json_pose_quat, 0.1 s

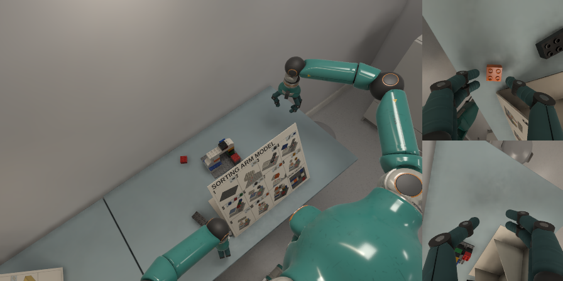R 562 -324 973, 0 0 -100, -87 -49 0, 46, tips 0 -32 145, 12 31 147, -12 31 146. L 303 241 849, 0 -1 -100, 92 -40 1, 45, tips 0 32 146, 12 -31 147, -12 -30 147. Base. Camera 123 304 1932, 45 -24 -86, -60 -80 -9
{"right": {"position": [0.562, -0.324, 0.973], "rotation": [0.002, -0.864, 0.504, 0.001], "gripper": 0.046, "thumb": [0.000, -0.032, 0.145], "index": [0.012, 0.031, 0.147], "middle": [-0.012, 0.031, 0.146]}, "left": {"position": [0.303, 0.241, 0.849], "rotation": [0.005, 0.837, 0.547, 0.000], "gripper": 0.045, "thumb": [0.000, 0.032, 0.146], "index": [0.012, -0.031, 0.147], "middle": [-0.012, -0.030, 0.147]}, "base": [0.000, 0.000, 0.000]}

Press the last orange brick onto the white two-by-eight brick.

{"right": {"gripper": 0.045}, "left": {"position": [0.304, 0.241, 0.843], "index": [0.012, -0.030, 0.147]}}
